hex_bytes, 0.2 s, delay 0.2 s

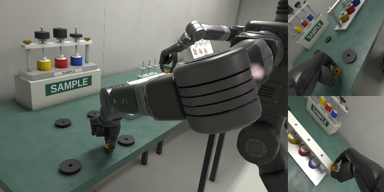R 136 271 1129, 0 100 1, -93 0 36, 14, tips 13 27 125, 15 66 126, 7 45 70, -10 41 62, -21 41 56. L -72 405 635, 0 100 0, 39 0 -92, 12, tips 15 -28 124, 15 -65 125, 7 -45 63, -10 -43 56, -22 -42 51. Base. Camera 1272, 3 35 94, 100 -9 0

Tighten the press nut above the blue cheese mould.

800800800800800800D8D76F8378008857D2800800800800800800800800800800800800800800800800FFF800800800800800800800800800800800800800800800800800800
